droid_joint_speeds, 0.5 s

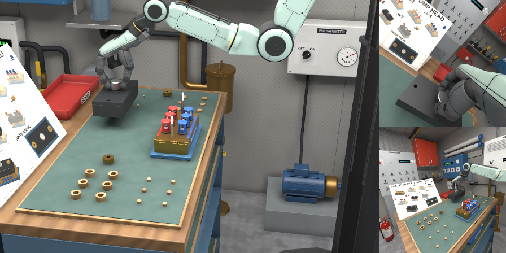R joints 13 16 95 -4 -73 6, 678 -134 123, 2 -1 -100, 94 -33 2, 25, tips 20 32 148, 31 75 150, 8 76 150, -13 52 67. Torso joints 820. Base. Camera 672 1443 720, -12 -90 -43, -99 13 1

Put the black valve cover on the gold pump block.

[-0.21, -0.18, 0.54, -0.12, -0.38, 0.15, 0.91, 0.000, 0.000, 0.000, 0.000, 0.000, 0.000, 0.000, 0.000, 0.000, 0.000, 0.000, 0.000, 0.000, 0.000, 0.000, 0.000]
